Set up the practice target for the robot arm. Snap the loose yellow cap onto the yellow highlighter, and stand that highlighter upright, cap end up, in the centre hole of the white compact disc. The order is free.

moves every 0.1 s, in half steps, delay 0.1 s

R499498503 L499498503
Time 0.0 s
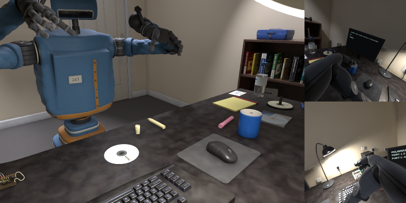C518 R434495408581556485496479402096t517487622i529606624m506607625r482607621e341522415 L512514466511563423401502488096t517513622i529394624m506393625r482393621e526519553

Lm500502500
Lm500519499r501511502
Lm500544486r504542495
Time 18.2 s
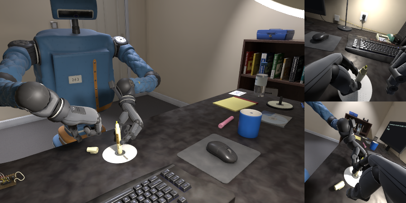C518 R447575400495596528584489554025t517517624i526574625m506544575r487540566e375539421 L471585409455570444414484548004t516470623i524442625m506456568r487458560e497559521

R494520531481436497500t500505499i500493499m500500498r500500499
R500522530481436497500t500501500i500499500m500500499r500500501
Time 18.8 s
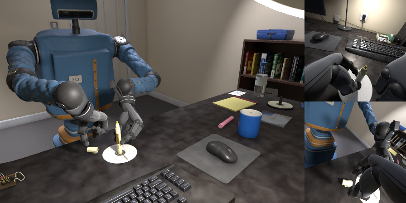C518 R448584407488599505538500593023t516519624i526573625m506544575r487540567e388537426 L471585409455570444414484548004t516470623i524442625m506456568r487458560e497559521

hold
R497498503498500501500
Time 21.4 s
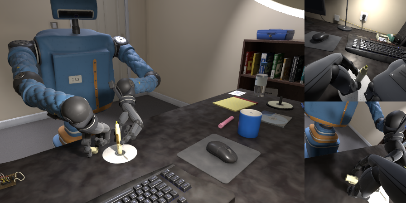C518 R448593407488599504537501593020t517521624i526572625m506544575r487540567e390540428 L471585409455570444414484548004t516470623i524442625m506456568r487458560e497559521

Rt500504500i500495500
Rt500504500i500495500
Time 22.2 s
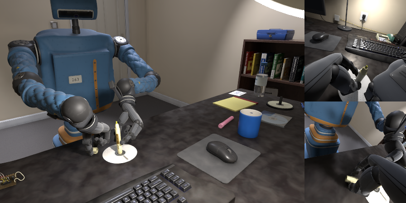C518 R448593407488599504537501593006t517530624i525560626m506544575r487540567e389541428 L471585409455570444414484548004t516470623i524442625m506456568r487458560e497559521

R497494503t501506498i500494497m500500498r500500498
R497488503t501510497i499490496m500500497r500500497
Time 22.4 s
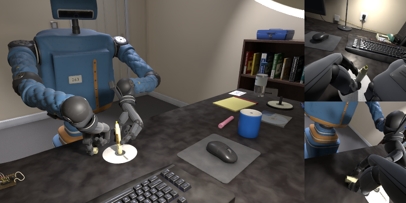C518 R447593407488599504537501593005t517530624i525559625m506544575r487540567e389540428 L471585409455570444414484548004t516470623i524442625m506456568r487458560e497559521

R495478504500500496500m500500497r500500497
R493470505500500491500m500500497r500500497
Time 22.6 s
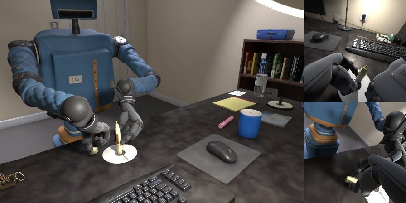C518 R448592407488599504537500593004t516530623i525559625m506544573r487540565e388540427 L471585409455570444414484548004t516470623i524442625m506456568r487458560e497559521

R491464504500498476500t502510498m500500497r500500497e445508474
R488456503499498459500m500500497r500500497
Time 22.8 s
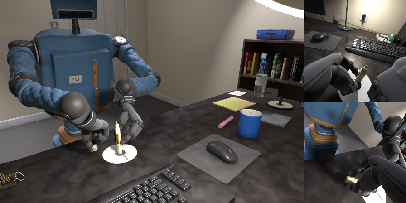C518 R447589407493600504537498593004t516531623i525559625m506544571r487540563e381541424 L471585409455570444414484548004t516470623i524442625m506456568r487458560e497560521

R484454503500498450500
R488452503501496447500t503510497m500500497r500500497
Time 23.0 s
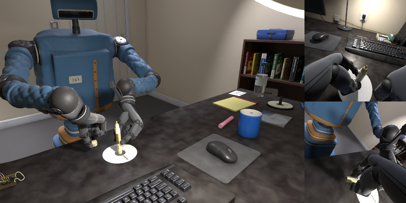C518 R446584407511599504535493593004t516531624i525559625m506544569r487540561e370545421 L471585409455570444414484548004t516470623i524442625m506456568r487458560e497560521

R491452504501496447500 L497496503
R491454504500496445500i499490496m500500497r500501497 L494496507
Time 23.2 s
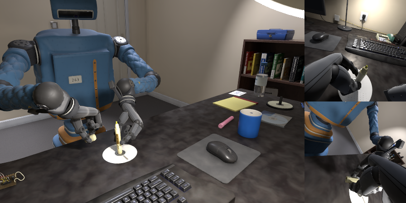C518 R446578407531595504532486594004t516531623i525559625m506544567r487540559e362548420 L471585409455570444414484548004t516470623i524442625m506456568r487458560e497560521

R492456501500496445500 L492496508
R494456501501496447500t503509498m500501498 L493496510
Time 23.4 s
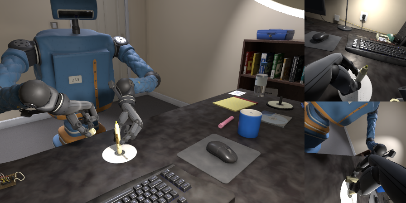C518 R446573408550587504527480594004t516531623i525559625m506544566r487541558e355552421 L470585409455570444414484548004t516470623i524442625m506456568r487458560e497560522

R503458501501496447500m500501498r500501499 L495498509
R512460501501496447500e487530515 L496498506
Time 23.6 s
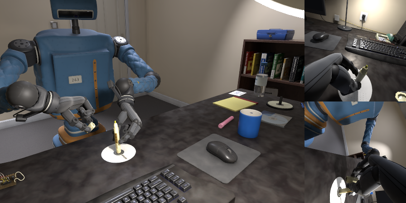C518 R446568407566575505521475595004t516531623i525558625m506545564r487541557e352556422 L470585410455570444414484548004t516470623i524442625m506456568r487458560e497560522

R521466502501496447500e503530516
R529472501500498445500e518534521
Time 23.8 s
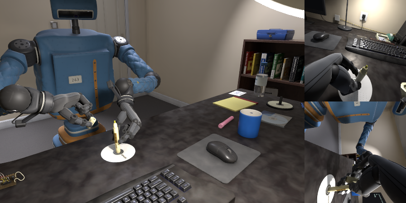C518 R448564407580560506514472595005t517530624i525558625m506545563r487542557e351559424 L469585410455570444414484548004t516470623i524442625m506456568r487458560e497560522

R534480503500498445500e532538523 L502496499
R538484503499496448500 L505498498
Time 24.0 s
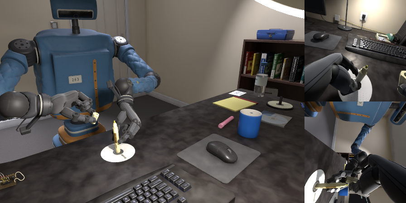C518 R452561407591541507507469595005t517530624i525558625m506545563r487542557e353563427 L469585410455570444414484548004t516470623i524442625m506456568r487458560e497560522

R547488503500496454500 L507498497
R554492503498498461500 L509498496
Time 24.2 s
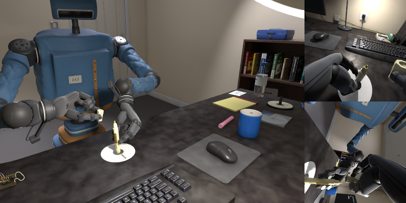C518 R457559407597523508499469595005t517530624i525558625m506545563r487542557e360566429 L470586410455570444414484548004t516470623i524442625m506456568r487458560e497560522

R550498504498500477500 Lt500496499
R541504504500500491500 L503496501
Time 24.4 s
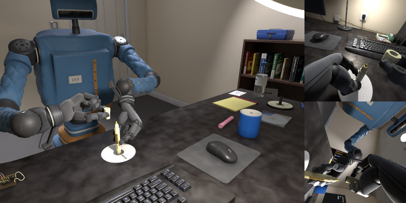C518 R463558407599510509495470595005t517530624i525558625m506545563r487542557e366566431 L471586409455570444414484548004t516470623i524442625m506456568r487458560e497560521

R522504506
R506500504 L501498502
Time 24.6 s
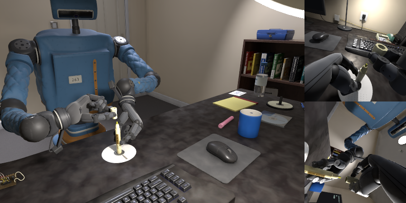C518 R467559407599508509494469595005t517530624i525558625m506545563r487542557e369566431 L471585409455570444414484548004t515469623i524442625m506456568r487458560e497560521

hold
hold
